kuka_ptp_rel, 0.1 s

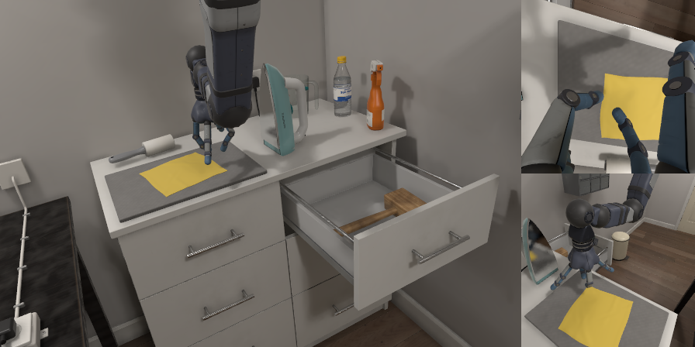R joints 35 21 89 0 -109 -67, 342 -236 922, 1 0 -100, 85 52 0, 24, tips 0 -20 147, 110 0 133, 0 20 146, -113 0 130. Torso joints 573. Base. Camera -411 496 1359, 56 -69 -46, -80 -58 -11

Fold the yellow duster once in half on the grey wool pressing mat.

PTP_REL {A1 0.01, A2 -1.08, A3 0.49, A4 0.01, A5 0.76, A6 1.40}
GRIP(24.1)
